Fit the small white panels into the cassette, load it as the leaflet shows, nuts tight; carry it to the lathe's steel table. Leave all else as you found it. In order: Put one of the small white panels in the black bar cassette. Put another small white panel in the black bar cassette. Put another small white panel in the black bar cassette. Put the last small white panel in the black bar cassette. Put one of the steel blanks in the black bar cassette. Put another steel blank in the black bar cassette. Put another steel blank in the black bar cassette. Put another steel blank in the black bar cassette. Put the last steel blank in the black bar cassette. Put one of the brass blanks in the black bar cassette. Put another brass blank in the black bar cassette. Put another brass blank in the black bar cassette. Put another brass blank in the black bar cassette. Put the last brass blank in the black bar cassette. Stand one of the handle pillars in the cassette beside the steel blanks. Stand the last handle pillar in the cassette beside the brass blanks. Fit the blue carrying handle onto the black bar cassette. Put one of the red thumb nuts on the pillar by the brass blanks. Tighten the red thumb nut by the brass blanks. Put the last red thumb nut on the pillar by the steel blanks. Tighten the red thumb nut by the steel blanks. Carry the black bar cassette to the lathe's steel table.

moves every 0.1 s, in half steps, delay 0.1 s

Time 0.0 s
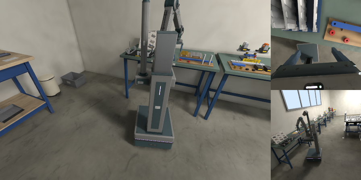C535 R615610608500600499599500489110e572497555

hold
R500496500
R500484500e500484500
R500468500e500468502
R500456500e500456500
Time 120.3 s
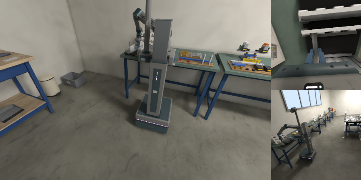C535 R509627711499600500460500408015e506519637

R504544500e491534511
R504540498e495528510
R504524500e499516508
Re500506504
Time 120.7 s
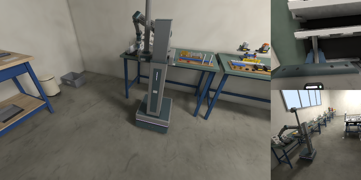C535 R509637711499600500460500408015e505525640

hold
hold
R500498500
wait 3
R502500500500500500514
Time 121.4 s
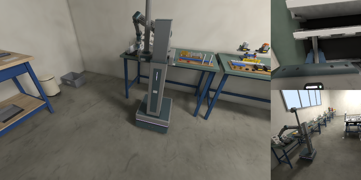C535 R509637712499600500460500408015e505526640

R502500500500500500512
hold
hold
R500498500
R500478500
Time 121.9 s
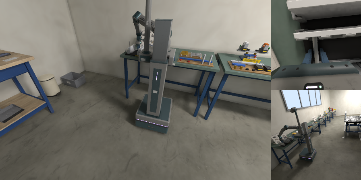C535 R509637712499600500460500408027e505526640

R502450500
R502420498
R502400498
R506390500
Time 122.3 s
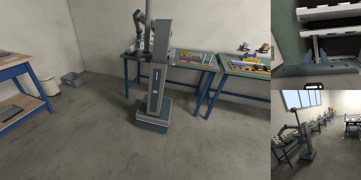C535 R509627712498600500460500408027e506520637

R514388499e514446471
R540400495
R570420491
R597450485
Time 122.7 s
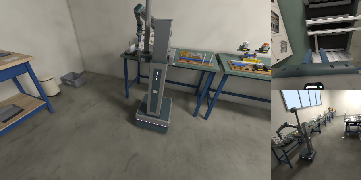C535 R513605711499600501460500408027e509507631

R615478479
R627494479
R631498480e545474517
R633498482
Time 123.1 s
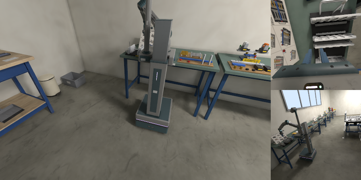C535 R536598707498600501460500408027e519497631

R633498482500500498500
R633496480
R633498478
R631500476e558488528
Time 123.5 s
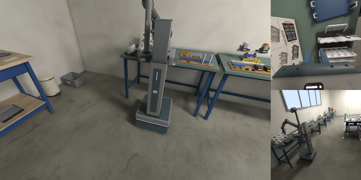C535 R564598703499600501460500408027e531492636

R630502474e558494532
R631502476e563498533
R631502480e569502535
R627502483e569508535
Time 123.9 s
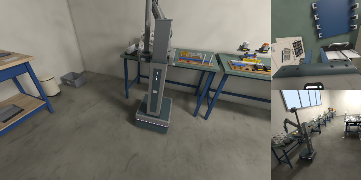C535 R591598698499600501460500408027e544490642

R623502483
R625502479
R625502477
R587500484
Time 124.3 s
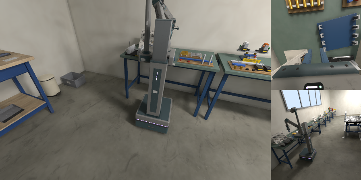C535 R618598693499600500460500408027e559492649

R536500493
hold
R498500500
R504500500
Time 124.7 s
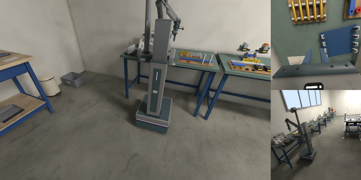C535 R629599691499600500460500408027e567493651

R543498491
R595496481e559516518
R628498474e582526522
R634502474e592532519
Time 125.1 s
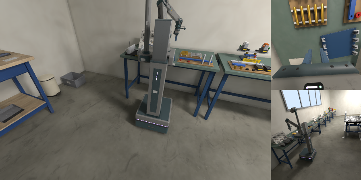C535 R638598689499600500460500408027e573495653

R630502474e595534515
R628504472e597536509
R628502472e596538503
R630498474e598544497
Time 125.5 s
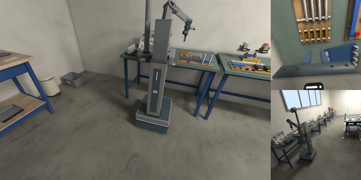C535 R666599684499600500460500408027e593502656

R633498476e604550492
R633502476e609558484
R619514479e599560481
R595528485e583562482
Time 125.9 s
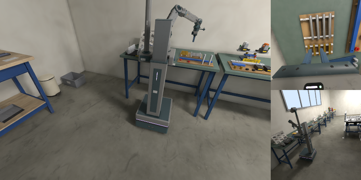C535 R694599678499600500460499408027e615513654

R566544491
R542556495
R522562496
R508564499
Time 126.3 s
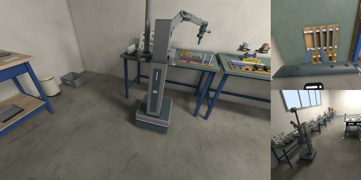C535 R710607675499600500460500408027e629525651

R500566502
R500568502
R500564500
R500556498
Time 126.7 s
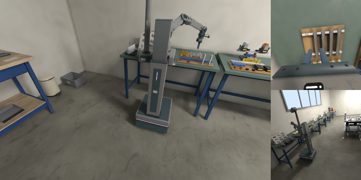C535 R711621675499600500460500408027e632532652

R500534498
R500512500
hold
hold
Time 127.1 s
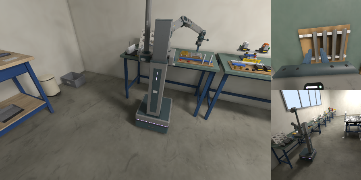C535 R711629675499600500460500408027e633536652

hold
R500514500500498500500
R500528498
R502536498
R504534498
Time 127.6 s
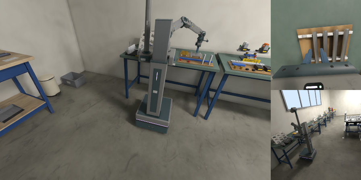C535 R711633675499600500461500408027e634538652

R502530498e504526504
R502526498
R500516500
R500506498
